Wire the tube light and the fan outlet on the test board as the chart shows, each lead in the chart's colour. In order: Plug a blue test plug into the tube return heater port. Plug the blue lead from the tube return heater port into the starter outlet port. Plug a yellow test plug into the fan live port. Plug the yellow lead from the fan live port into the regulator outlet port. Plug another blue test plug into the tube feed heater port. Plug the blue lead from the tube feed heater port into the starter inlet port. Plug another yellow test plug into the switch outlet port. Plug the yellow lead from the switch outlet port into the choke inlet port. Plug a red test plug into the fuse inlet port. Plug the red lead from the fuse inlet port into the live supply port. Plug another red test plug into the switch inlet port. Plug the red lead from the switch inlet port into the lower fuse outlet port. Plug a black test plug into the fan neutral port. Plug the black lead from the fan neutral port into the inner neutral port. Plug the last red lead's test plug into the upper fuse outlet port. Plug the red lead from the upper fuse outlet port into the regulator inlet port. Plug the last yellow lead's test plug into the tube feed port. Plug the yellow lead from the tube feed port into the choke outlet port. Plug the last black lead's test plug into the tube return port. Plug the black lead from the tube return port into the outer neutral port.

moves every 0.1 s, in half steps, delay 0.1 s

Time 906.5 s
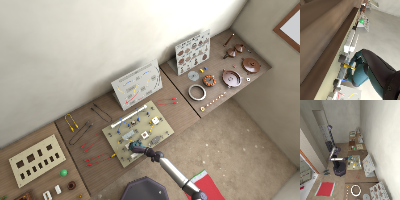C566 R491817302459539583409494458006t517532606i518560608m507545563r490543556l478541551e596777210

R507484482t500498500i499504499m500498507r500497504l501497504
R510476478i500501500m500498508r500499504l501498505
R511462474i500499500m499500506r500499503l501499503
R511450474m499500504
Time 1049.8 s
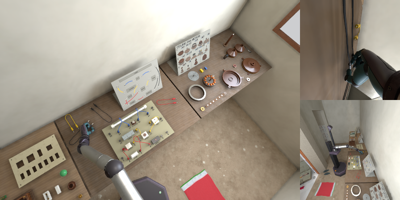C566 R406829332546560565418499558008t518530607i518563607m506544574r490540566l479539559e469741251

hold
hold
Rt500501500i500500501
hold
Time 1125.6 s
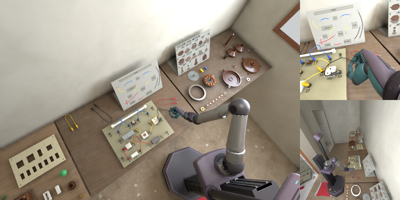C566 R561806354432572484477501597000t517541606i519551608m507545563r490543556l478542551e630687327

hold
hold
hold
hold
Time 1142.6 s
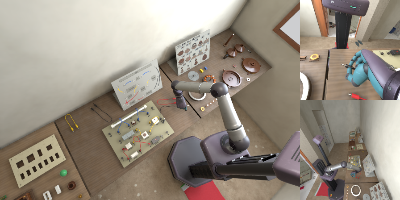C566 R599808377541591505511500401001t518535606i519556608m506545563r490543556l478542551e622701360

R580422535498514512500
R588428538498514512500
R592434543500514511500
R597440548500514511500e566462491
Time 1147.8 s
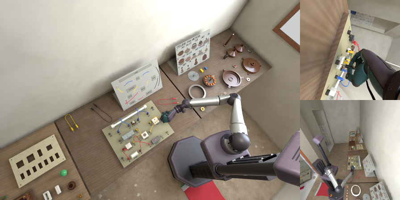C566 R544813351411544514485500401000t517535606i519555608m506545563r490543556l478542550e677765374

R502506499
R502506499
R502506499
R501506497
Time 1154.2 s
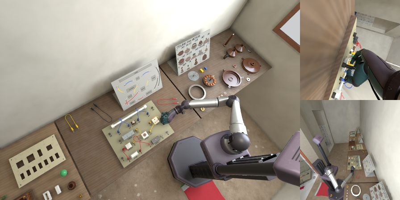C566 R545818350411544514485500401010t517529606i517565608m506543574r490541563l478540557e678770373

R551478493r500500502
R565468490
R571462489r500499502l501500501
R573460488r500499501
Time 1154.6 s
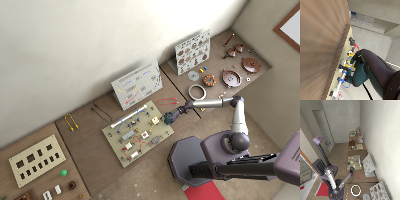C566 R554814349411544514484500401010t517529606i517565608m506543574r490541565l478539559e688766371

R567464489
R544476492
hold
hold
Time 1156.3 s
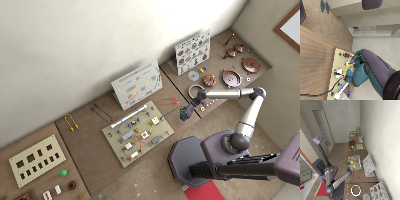C566 R581794351435576501498500400010t517529606i517565608m506543574r490540566l479539559e695726369

R554496529502480458500
R553496532502480458500
R554498534503478457500
R554500535506478458500
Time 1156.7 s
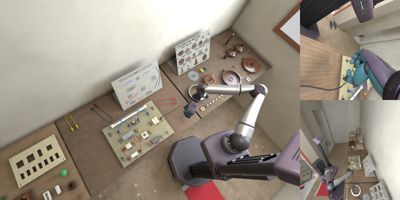C566 R591794356455589496509500400010t517529606i517565608m506543574r490540566l479539559e689716369

R552502534508478457500
R550502535509478459500
R547502534509478459500
R545502533511478459500
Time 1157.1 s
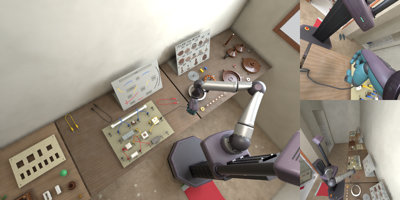C566 R600795363478597495522500402010t517529606i517565608m506543574r490540566l479539559e680710370

R545506533511478459500
R544512536513478460500
R544522538514478461500
R543532540516478461500
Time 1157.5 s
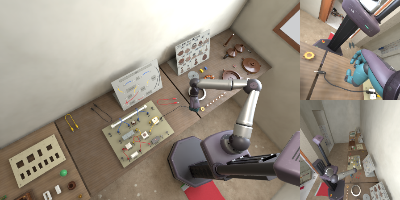C566 R608797369501600500534500406010t517529606i517565608m506543574r490540566l479539559e670706371

R541544541518478462500
R539552540518478462500
R534564533519478464500
R528572525519478464500
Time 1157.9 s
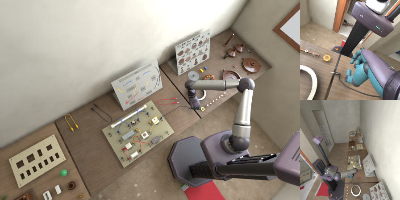C566 R616805376522597511546500411010t517529606i517565608m506543574r490540566l479539559e659709373

R518578516519480468500
R509580507518482475500e435554515
R503572501513488484500
R501556497509492490500
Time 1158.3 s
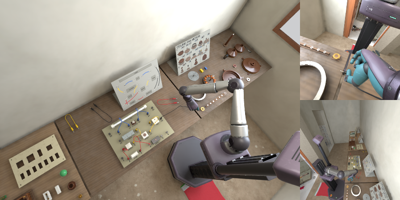C566 R618818379535591523555500416010t517529606i517565608m506543574r490540566l479539559e648717375

R501536497506496493500
hold
hold
hold
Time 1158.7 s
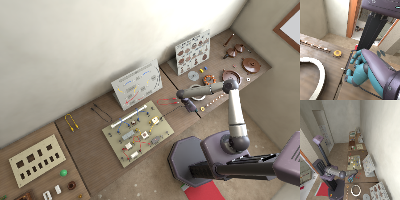C566 R618822379537589526556500417010t517529606i517565608m506543574r490540566l479539559e645720376

hold
R500502500
R500508500500498500500
R498516501
R499522498
R499526498
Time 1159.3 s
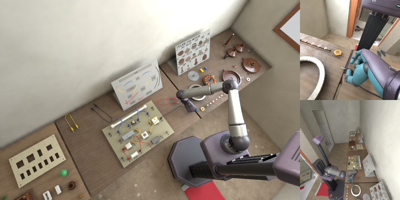C566 R618824379537589526557500418010t517529606i517565608m506543574r490540566l479539559e645721376

R501526497
R501524497
R501520497
R501516497
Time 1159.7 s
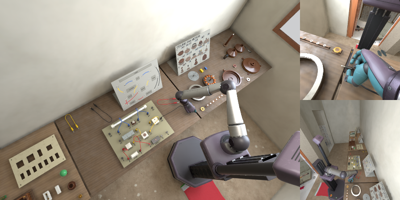C566 R618828379537589526557500418010t517529606i517565608m506543574r490540566l479539559e643724377

R501510497
R501506497
hold
R502500499
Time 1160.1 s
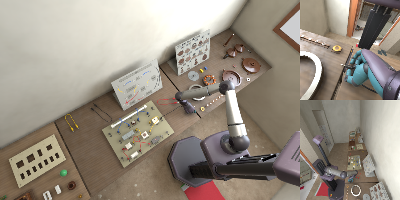C566 R618830378537589526557500418010t517529606i517565608m506543574r490540566l479539559e642725377

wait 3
R502500499
hold
R502502499
hold
R502502499
Ri500499500
hold
hold
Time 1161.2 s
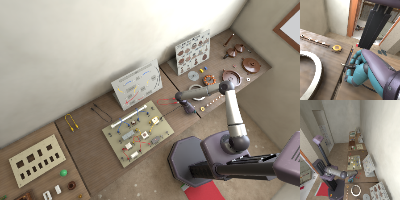C566 R618831379537589526557500418010t518529606i518565607m506543574r490540566l479539559e642726377

Rt500505500i501495500
hold
hold
Ri500495500
hold
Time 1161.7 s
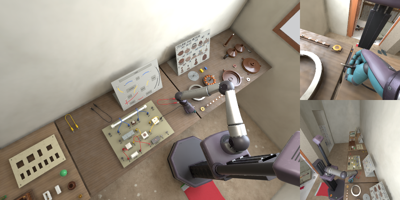C566 R618831379537589526557500418003t518534606i518560607m506543574r490540566l479539559e642726377

Rt499498500i500496500
Rt500499500i500500499
Rt500502499i500498499m500500498r500500498l500500499
Rm500500497r500500497l500500497
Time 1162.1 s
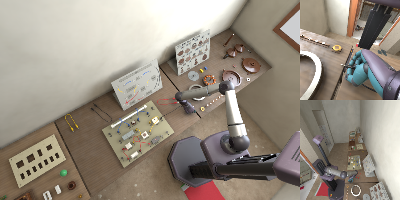C566 R618831379537589526557500418003t518533606i518558607m506543574r490540566l479539559e642726377

Rt500503499i500497499m500500497
Rt500503499m500500497r500500497
Rt500503499i501497499m500500497r500500497l500500498
Rt500502500i500498500m500500497l500500498
Rt500502499m500500497r500501498l500501498
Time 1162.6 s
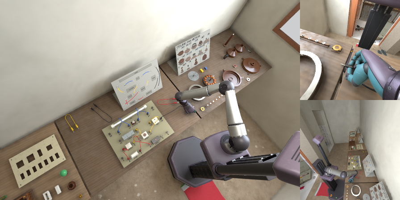C566 R618831379537589526557500418001t518534606i519557607m507544569r490540561l479540555e642726377

hold
hold
R501496497t500503499i501497499m500501499r499501498l500500499
R503494497m500501498
R503488497t500502499
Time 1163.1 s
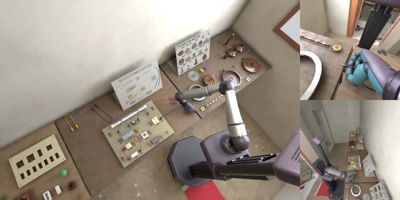C566 R618831378537589526557500418001t518534606i519557608m507544566r490541559l479540554e642726377

R504482498t500501499i500498499m499500500
R502478499m500499502r500500501l500500501
R502476499
R501482497
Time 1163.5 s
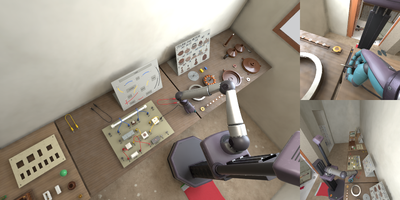C566 R618828378537589526557500418001t518534606i519557608m506544566r490541559l478540554e643723376

hold
hold
hold
hold
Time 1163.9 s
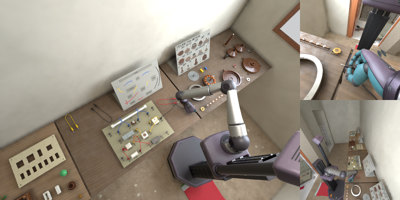C566 R618826378537589526557500418001t518534606i519557608m507544567r490541559l478540554e643722376

R503492501
R503486501t501503498i501496498
R503482501t501505498i501495497m500501499r500501499l501500499
R503482501i501494497m500501498r500501498l501501498
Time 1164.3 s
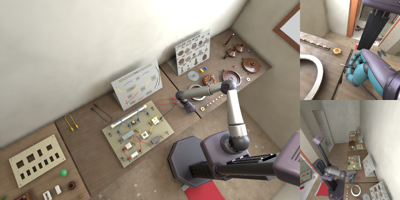C566 R618825378537589526557500418001t518534606i519557608m507544567r490541559l478540554e643721376

R503484501t501506498m500500497
R502486499m500500497r500501498l500501498
R502490499m500501498r500501498
Rt500506497
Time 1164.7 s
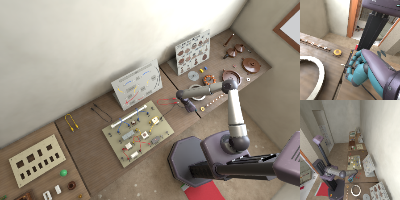C566 R618823379537589526557500418000t518535606i519556607m507544564r490542558l479541552e644720376

hold
hold
R498480496
R494460492500502500500
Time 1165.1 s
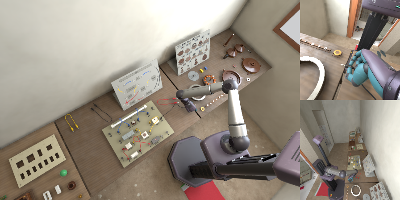C566 R618822379537589526557500418001t518535606i519556607m507545563r490543556l478542551e644719375

R487432484499506503500
R482412477499510503500e515450485
R477400471499512503500
R472396466498512501500t501507497i501494497m500500499
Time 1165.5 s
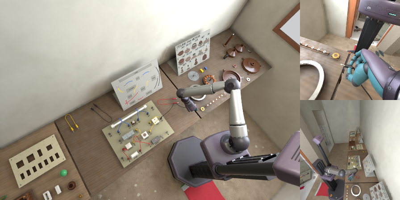C566 R615811376537589525554501416001t518535606i519556607m507545563r490543556l478542551e646711373

R467398460496510502500t501508496i501492496
R461400456497512503500t502510495i502491495
R457404451497512503500t501511494i502490494
R453408446498514505500t501513494i502489494e496460476
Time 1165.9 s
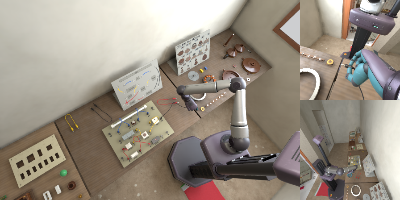C566 R609795370537590521549500413001t518535606i519556607m507545562r490543556l478542551e646701368

R450416439496514506500t501514493i502487493
R448420435496514506500
R447426431495514509500i502487492
R444430430496514511500
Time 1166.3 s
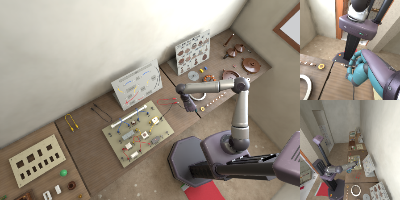C566 R601781360536592517542500409000t518535606i520556608m507545562r490543556l478542551e645695364

R440436430494512511500
R437440429495512513500
R434448426495512513500
R433454424494512516500
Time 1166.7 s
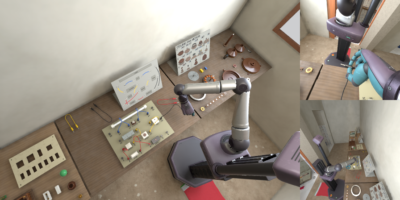C566 R591771349532594512536500407000t518536606i519556608m507545562r490543556l478542551e643692361

R432460423493512518500t502512493i502488492
R430464423493512520500t502513492
R429474421491512525500
R428488422491510530500
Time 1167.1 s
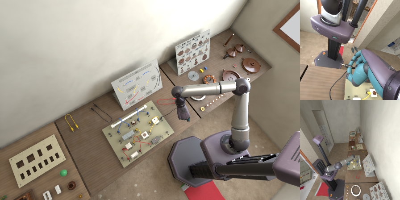C566 R578764335522597507529500404000t518536606i519556608m507545562r490543556l478542551e638689358

R433508429489510535500
R438524437489508540500
R448538444489506541500
R455544450490506543500
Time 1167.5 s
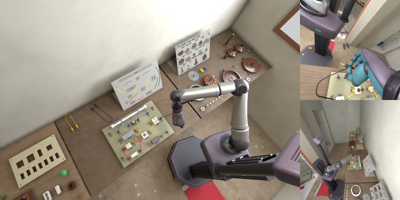C566 R565765324503600501524500403000t518536606i519556608m507545562r490543556l478542551e638690359

R462552453490506543500
R467556460488504544500e523544538
R472558466491504545500
R474558474491502545500
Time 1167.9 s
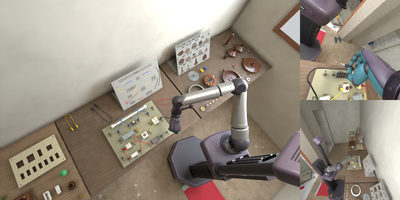C566 R557774316479598495521500402000t518536606i519556608m507545562r490543556l478542551e640696364

R479556481491502545500
R485556489491502545500
R491554493491502545500
R494550496490502543500
